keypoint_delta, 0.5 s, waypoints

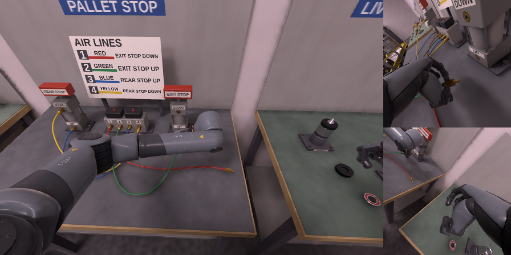R 427 348 205, 0 100 1, -21 -1 98, 15, tips 17 24 108, 26 68 109, 6 44 75, -13 40 67. L -42 573 473, -1 99 10, 99 3 -15, 3, tips 17 -32 107, 25 -57 109, 6 -45 63, -14 -43 56. Base. Head 14 44. Camera 618, 0 69 72, 100 0 0

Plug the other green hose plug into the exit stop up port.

R500500501501500494500500503t500500500i501499500m500500500r500500500 L488512541486500509495500498t504484492i499514492m500500500r500501500 B500500500 E499500
